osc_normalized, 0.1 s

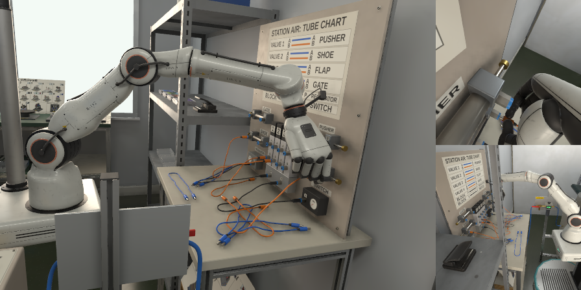R 729 -371 1018, 27 26 -93, -11 -95 -29, 0, tips 25 53 154, 27 78 157, 9 64 89, -15 62 79, -31 59 72. Base. Camera 74 -988 1311, 46 85 -24, 88 -46 8

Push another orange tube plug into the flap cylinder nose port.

[0.011, 0.002, -0.002, 0.000, 0.000, 0.000, 1.00, 0.000, 0.007, -0.006, 0.001, -0.006, -0.003, 0.000, 0.000, 0.000, 0.000, 0.000, 0.000, 0.000, 0.000, 0.000, 0.000, 0.000, 0.000]
